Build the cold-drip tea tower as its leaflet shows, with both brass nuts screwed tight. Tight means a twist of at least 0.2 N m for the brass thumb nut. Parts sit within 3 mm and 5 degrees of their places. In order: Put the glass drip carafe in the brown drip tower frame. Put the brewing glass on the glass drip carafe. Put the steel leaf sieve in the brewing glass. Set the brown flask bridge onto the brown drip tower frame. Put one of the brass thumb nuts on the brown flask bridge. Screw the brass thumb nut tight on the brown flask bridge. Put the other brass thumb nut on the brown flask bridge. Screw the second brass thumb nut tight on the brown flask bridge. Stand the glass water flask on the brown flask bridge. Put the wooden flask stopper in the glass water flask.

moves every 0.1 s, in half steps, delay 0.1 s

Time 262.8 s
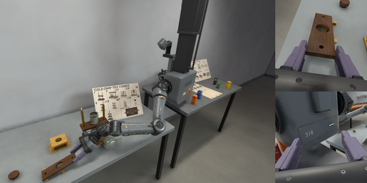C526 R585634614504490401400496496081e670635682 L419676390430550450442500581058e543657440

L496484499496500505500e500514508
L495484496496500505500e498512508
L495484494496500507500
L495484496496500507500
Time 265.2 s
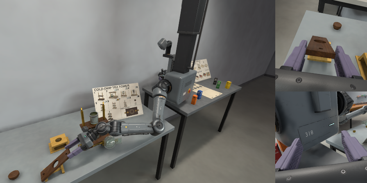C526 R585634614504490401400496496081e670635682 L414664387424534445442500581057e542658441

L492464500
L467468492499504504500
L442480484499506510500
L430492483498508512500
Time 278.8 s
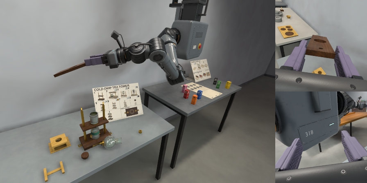C526 R585535614504490401400496496081e670535682 L450540402402521504504500600057e560565444

B467506508
R504500493 B456508511
B450509512
B451509511
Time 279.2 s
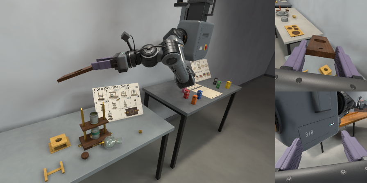C526 R594534598508490401400496493081e677535669 L466539382402521501501500600057e575565428

B459508509
B472505507
B488502503
hold
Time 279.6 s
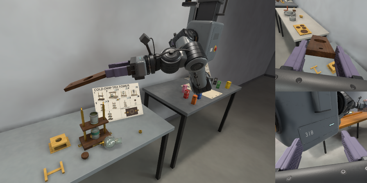C526 R602535586510490401400496491081e683535660 L478539368402521499499500600057e585565417

hold
hold
hold
hold
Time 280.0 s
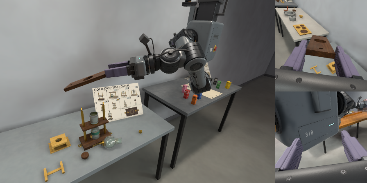C526 R601534587509490401400496491081e683535660 L477539369402521499499500600057e585565417

hold
L483510513499494504500
L464522528497486509500
L446534542495480513500
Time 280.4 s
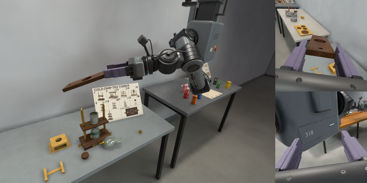C526 R601534587509490401400496491081e683535660 L473542372402518493494501600057e584571421

L435538549495476515500
L431540554496476518500e459586589
L435542557496476518500e457582601
L441546562494476517500e465572609
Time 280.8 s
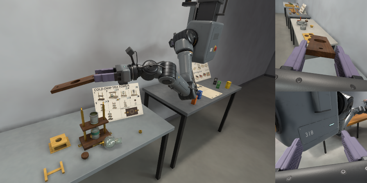C526 R601534587510490401400496491081e683535660 L459551383403506475475503597057e576589439

L450550567495478515500e471562615
L461556573495480513500e490548603
L469558574496482511500e519528571
L480560573496484511500e533516544
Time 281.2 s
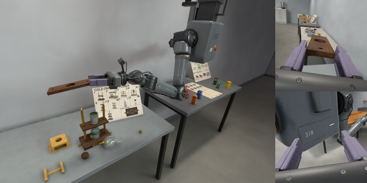C526 R601534588510490401400496491081e683535660 L449563399408495460460503591057e574599460

L488560574497486509500e535508527
L494562576499488508500e532504518
L500562577499488508500e526500510
L504564576497490508500e520502509
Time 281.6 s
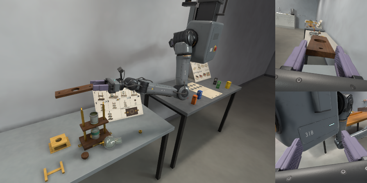C526 R601534587510490401400496491081e683535660 L448575415413490452452502588057e580600465

L509564576498492506500e512500502
L510562578498492506500e503498497
L510564578499492504500e495500502
L508564577499492504500e486506516
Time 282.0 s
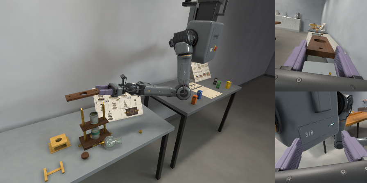C526 R601534587510490401400496491081e683535660 L450592434417485446445501584057e582600466

L509564576498492506500e481510536
L506566570498494506500
L507568564499496504500
L505560540499496502500
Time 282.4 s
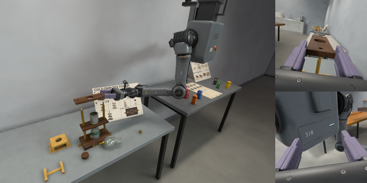C526 R601534587509490401400496491081e683535660 L452606450420481442441501581057e579603476

L501548515e486502516
L499526502e490500498
hold
hold
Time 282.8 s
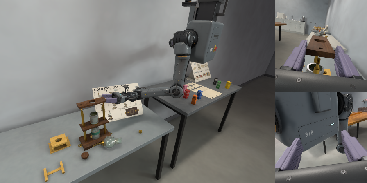C526 R601534587509490401400496491081e683535660 L452613452421481442440500580057e577603478

hold
L500508500
L502516501
L502512501
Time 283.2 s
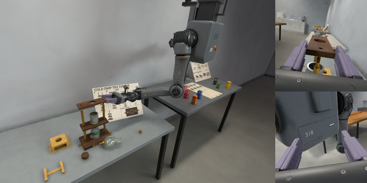C526 R601534587509490401400496491081e683535660 L453614452421481442440501580057e576603478

L500506500
L500506500
L500506500
hold
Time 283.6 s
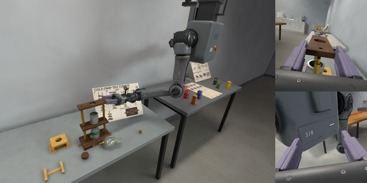C526 R601534587509490401400496491081e683535660 L453616453421481442440500580057e576603479

hold
hold
L500508500
L500516500
L500520500
